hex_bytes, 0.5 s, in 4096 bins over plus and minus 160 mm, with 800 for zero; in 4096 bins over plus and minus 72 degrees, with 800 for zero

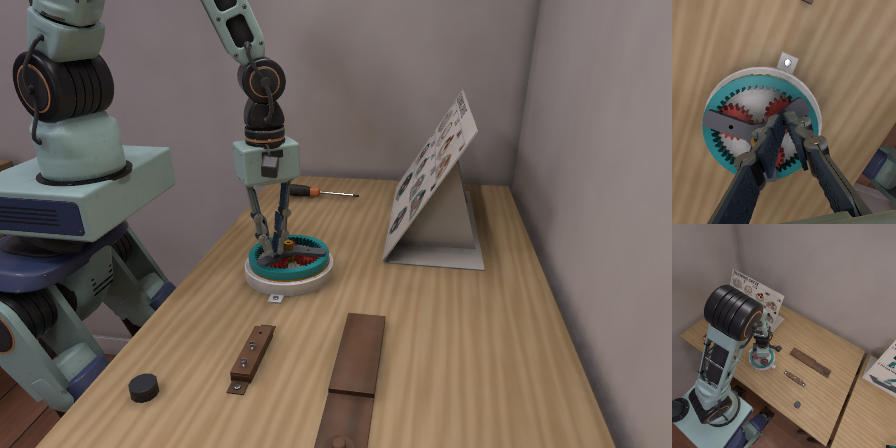R -115 388 768, 0 100 0, -89 0 -45, 17. Base. Camera 466, 0 42 91, 100 1 0

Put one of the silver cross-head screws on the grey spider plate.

8007FB7A5800800800DD9800800800
